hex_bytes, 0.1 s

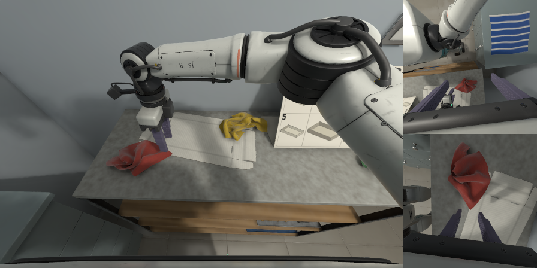R -122 374 296, 0 100 -1, 8 1 100, 50. L -303 13 68, 0 100 0, -100 0 0, 128. Base. Head 0 49. Camera 1355, 0 75 66, 100 0 0

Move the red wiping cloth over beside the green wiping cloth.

8597FF85F7FC80C7DB960800800800800800800000800800800800800
